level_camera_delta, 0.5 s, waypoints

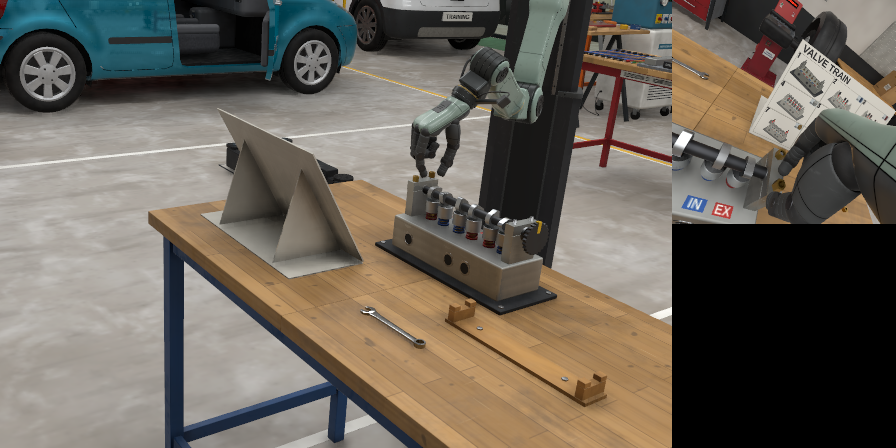R 254 502 1741, 0 100 1, -94 1 -34, 12, tips 20 34 148, 20 79 150, 8 52 89, -13 49 80. Base. Camera 1549, 2 35 94, 100 -7 0

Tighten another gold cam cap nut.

R499501500499418500499t500500500i500500500m500500500r500500500 B500500500
